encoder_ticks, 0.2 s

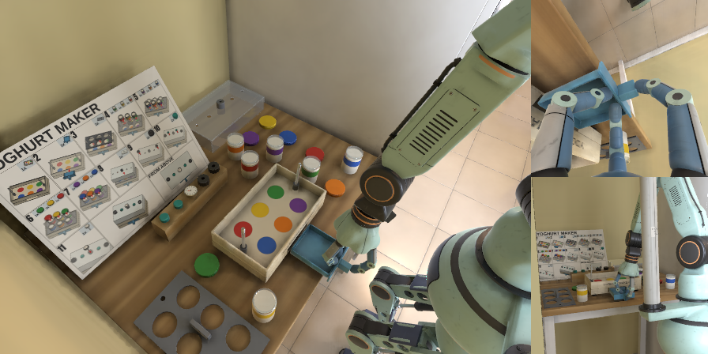R joints -27 14 143 31 11 -129, 244 185 863, 2 20 -98, -58 80 15, 28, tips 0 -19 143, 30 14 147, -14 1 140. Torso joints 255. Base. Camera 221 545 1527, 34 -53 -78, -81 -59 4
1740,2205,3673,2398,2174,581,28,0,-19,143,30,14,147,-14,1,140,255,0,0,2048

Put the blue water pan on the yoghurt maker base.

1741,2207,3669,2395,2175,583,13,-1,-16,142,14,4,141,-9,3,138,255,0,0,2048
